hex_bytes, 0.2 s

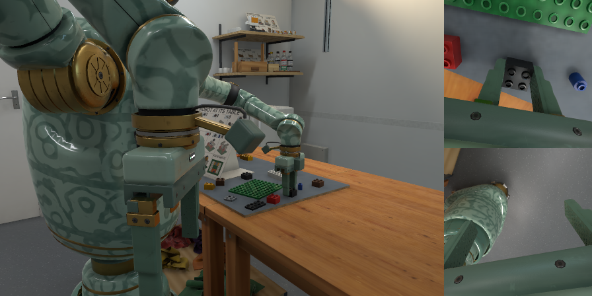R -55 181 326, 0 100 0, -20 0 -98, 110. L 219 359 1040, 0 100 -1, 67 0 74, 31. Base. Camera 386, 0 20 98, 100 1 0

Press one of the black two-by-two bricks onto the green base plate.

8008008008008008000007FE8038068048077FECEA800800800
